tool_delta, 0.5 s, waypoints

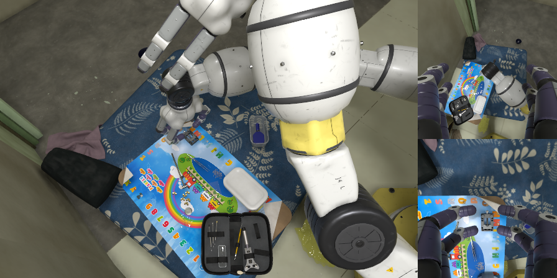R -198 1039 605, -12 99 13, 73 0 68, 51, tips 29 -38 214, 29 38 214, -29 37 213, -29 -37 213. L -98 478 513, -51 82 26, 47 1 88, 202, tips 29 117 235, 29 -117 235, -29 -117 235, -29 117 235. Camera 1454, -8 88 46, 100 9 0

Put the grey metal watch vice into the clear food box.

R492498547500500500501t500500498i500501500m500501500r500499500 L500500501
